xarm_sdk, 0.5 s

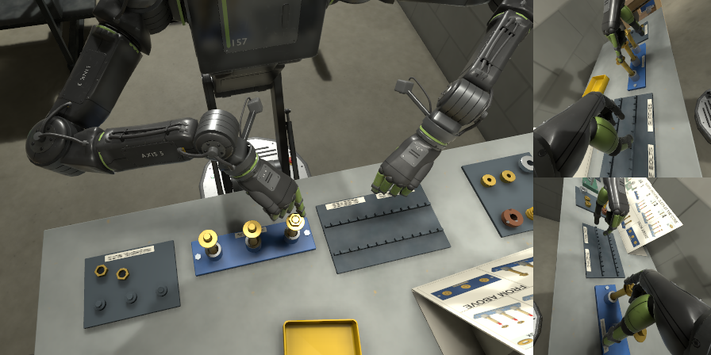R 418 -39 136, 0 0 -100, 62 79 -1, 72, tips 15 -12 123, 16 106 124, 6 44 74, -10 40 66, -22 40 59. L 420 205 123, 0 0 -100, -50 87 0, 19, tips 15 -23 124, 15 -71 125, 6 -43 74, -10 -40 65, -21 -39 60. Base. Camera 693 -129 786, -46 12 -88, 23 97 1
right.set_servo_cartesian([418.1, -38.7, 136.3, -179.7, -0.1, 142.0])
right.set_gripper_position(635)
right.move_thumb(15.2, -12.0, 123.1)
right.move_index(16.0, 105.8, 123.8)
right.move_middle(6.5, 43.5, 74.1)
right.move_ring(-10.1, 40.0, 65.9)
right.move_little(-21.6, 39.5, 59.1)
left.set_servo_cartesian([420.1, 204.9, 122.7, 179.9, 0.0, -150.0])
left.set_gripper_position(165)
left.move_thumb(15.0, -23.3, 124.1)
left.move_index(15.4, -70.6, 125.0)
left.move_middle(6.1, -43.4, 73.7)
left.move_ring(-9.6, -40.5, 65.5)
left.move_little(-21.1, -38.8, 59.6)
base.move(0.0, 0.0, 0.0)

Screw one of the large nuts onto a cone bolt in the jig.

right.set_servo_cartesian([428.1, -66.6, 136.5, -179.8, 0.0, 142.0])
right.set_gripper_position(633)
right.move_index(15.6, 105.9, 123.5)
right.move_middle(6.5, 43.1, 73.5)
right.move_ring(-10.1, 39.9, 65.9)
right.move_little(-21.3, 39.5, 59.1)
left.set_servo_cartesian([419.9, 204.6, 122.9, 180.0, 0.1, -150.0])
left.set_gripper_position(167)
left.move_thumb(15.2, -23.3, 124.1)
left.move_index(14.9, -70.8, 124.9)
left.move_middle(6.0, -43.6, 74.0)
left.move_ring(-9.7, -40.4, 65.2)
left.move_little(-20.8, -38.8, 59.6)
base.move(0.1, 0.0, 0.0)
